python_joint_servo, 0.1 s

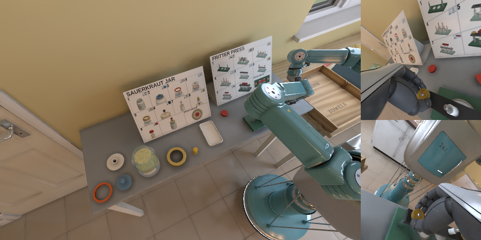R joints 95 19 -94 73 125 -95 -106, 447 -83 120, 0 0 -100, -94 35 0, 21, tips 15 29 124, 22 64 125, 4 65 125. L joints 110 17 -111 111 75 -101 148, 454 116 119, 0 0 -100, -58 -81 0, 20, tips 16 -30 123, 21 -65 125, 4 -66 124. Torso joints 298. Base. Camera 157 680 846, 50 -21 -84, -43 -90 -4
right.servo_j([1.664, 0.331, -1.647, 1.267, 2.180, -1.658, -1.855])
right.gripper.move(0.021)
right.move_thumb(0.015, 0.029, 0.124)
right.move_index(0.022, 0.064, 0.125)
right.move_middle(0.004, 0.065, 0.125)
left.servo_j([1.922, 0.293, -1.944, 1.946, 1.312, -1.756, 2.579])
left.gripper.move(0.020)
left.move_thumb(0.016, -0.030, 0.123)
left.move_index(0.021, -0.065, 0.125)
left.move_middle(0.004, -0.066, 0.124)
torso.move(0.298)
base.move(0.000, 0.000, 0.000)

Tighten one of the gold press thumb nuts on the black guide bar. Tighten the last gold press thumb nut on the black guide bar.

right.servo_j([1.663, 0.484, -1.626, 1.449, 2.172, -1.398, -1.467])
right.gripper.move(0.005)
right.move_thumb(0.018, 0.059, 0.112)
right.move_index(0.020, 0.043, 0.117)
right.move_middle(0.004, 0.053, 0.120)
left.servo_j([1.986, 0.415, -1.998, 2.128, 1.111, -1.572, 2.266])
left.gripper.move(0.005)
left.move_thumb(0.018, -0.057, 0.113)
left.move_index(0.020, -0.046, 0.118)
left.move_middle(0.004, -0.057, 0.121)
torso.move(0.294)
